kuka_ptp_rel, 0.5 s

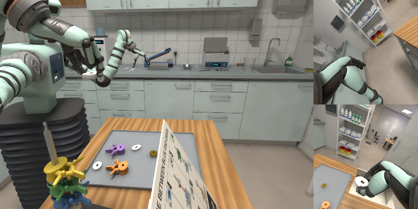R joints 12 80 55 84 127 -134 73, 351 -604 1232, 20 36 -91, 88 -48 0, 15, tips 13 20 105, 12 59 105, 6 38 52. L joints 65 -14 25 108 43 -160 55, 535 167 1109, 0 0 -100, -100 0 0, 81, tips 13 10 103, 18 -89 104, 3 -90 105. Torso joints 271. Base. Camera 417 -988 1305, 17 91 -37, 98 -19 -1

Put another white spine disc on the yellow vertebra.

R: PTP_REL {A1 -12.02, A2 -1.60, A3 13.94, A4 -8.04, A5 7.09, A6 -6.05, A7 -10.64}
R: GRIP(0.0)
R: SET_thumb({thumb_x -0.8, thumb_y 0.1, thumb_z -0.9})
L: PTP_REL {A1 -0.16, A2 0.10, A3 -0.11, A4 -0.04, A5 0.04, A6 0.16, A7 -0.01}
